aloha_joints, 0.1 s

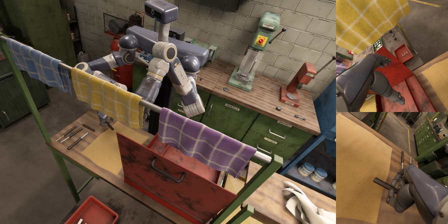R joints 38 68 -100 117 29 -94 92, 434 -114 31, -1 0 -100, 97 -24 0, 2, tips 18 34 106, 19 57 108, 6 45 64, -10 41 58, -22 41 52. L joints 24 98 -34 74 50 -116 28, 562 189 399, 0 0 -100, -100 0 0, 96, tips 15 12 123, 21 -106 124, 4 -106 125, -13 -107 122, -28 -104 102. Torso joints 553. Base. Camera 1013 450 873, -71 -24 -66, -44 89 15
[0.421, 1.711, -0.600, 1.286, 0.875, -2.017, 0.491, 1.00, 0.015, 0.012, 0.123, 0.021, -0.106, 0.124, 0.004, -0.106, 0.125, -0.013, -0.107, 0.122, -0.028, -0.104, 0.102, 0.672, 1.187, -1.751, 2.047, 0.507, -1.636, 1.613, 0.02, 0.018, 0.034, 0.106, 0.019, 0.057, 0.108, 0.006, 0.045, 0.064, -0.010, 0.041, 0.058, -0.022, 0.041, 0.052, 0.553, 0.000, 0.000, 0.000]

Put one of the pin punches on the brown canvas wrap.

[0.423, 1.705, -0.601, 1.292, 0.875, -2.017, 0.493, 1.00, 0.015, 0.012, 0.123, 0.021, -0.106, 0.124, 0.004, -0.106, 0.125, -0.013, -0.107, 0.122, -0.028, -0.104, 0.102, 0.526, 1.181, -1.707, 1.972, 0.511, -1.640, 1.611, 0.00, 0.018, 0.038, 0.104, 0.019, 0.053, 0.106, 0.006, 0.045, 0.064, -0.011, 0.042, 0.057, -0.021, 0.041, 0.052, 0.555, 0.000, 0.000, 0.000]
